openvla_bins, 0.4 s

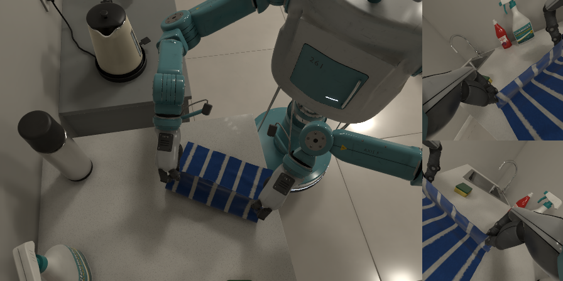R -90 88 795, 6 61 79, -21 78 -59, 0, tips 14 41 125, 21 48 125, 3 47 126. L 113 158 767, -24 50 83, 46 -70 55, 0, tips 12 -47 124, 22 -50 126, 3 -50 126. Camera 1749, 3 -43 -90

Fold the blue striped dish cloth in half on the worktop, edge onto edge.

144 93 160 116 126 129 0 128 128 128 128 128 128 128 128 128 144 93 160 119 123 130 0 128 128 128 128 128 128 128 128 128
